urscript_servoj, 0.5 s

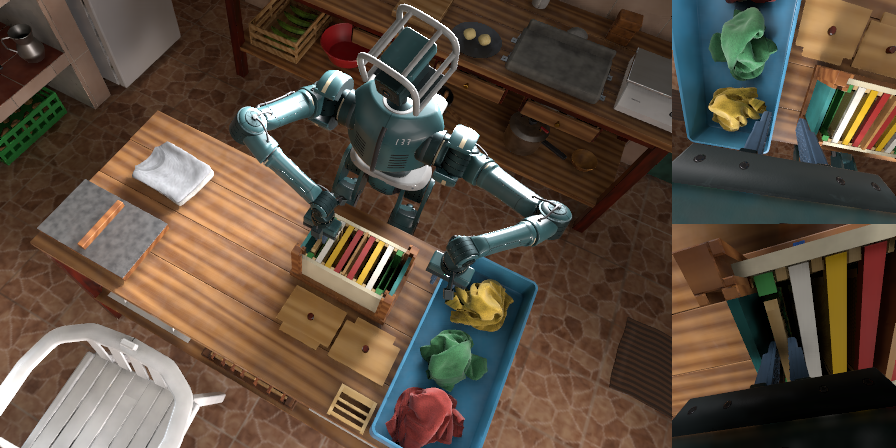R joints 110 21 -119 113 -80 64 -95, 374 -55 152, 0 1 -100, 1 100 1, 13. L joints 120 69 -105 109 -75 99 40, 402 335 303, 0 0 -100, -1 -100 0, 36. Torso joints 422. Base. Camera 1020 252 1548, -45 -18 -88, -47 88 6
servoj([1.9193, 0.3675, -2.0704, 1.9761, -1.3950, 1.1083, -1.6495]) # right
rq_move(225) # right
servoj([2.1016, 1.1997, -1.8334, 1.9102, -1.3136, 1.7342, 0.6937]) # left
rq_move(172) # left
set_torso([0.422])
set_base([0.000, 0.000, 0.0000])

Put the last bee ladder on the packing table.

servoj([2.0066, 0.3940, -2.0129, 1.9880, -1.2883, 1.1758, -1.6866]) # right
rq_move(255) # right
servoj([2.1020, 1.1984, -1.8329, 1.9088, -1.3128, 1.7348, 0.6937]) # left
